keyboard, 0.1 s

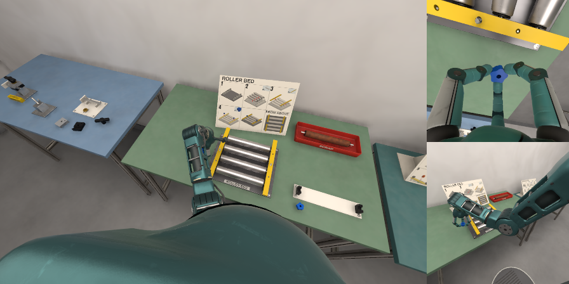R -49 758 466, -6 100 8, -58 2 -81, 25, tips 0 -20 151, 19 11 151, -18 10 150. Base. Camera 862, 0 83 56, 100 0 0

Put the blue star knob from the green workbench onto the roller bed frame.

> d23 r3 w8 k4 q7 x1 index 1 -1 0 middle 0 0 2
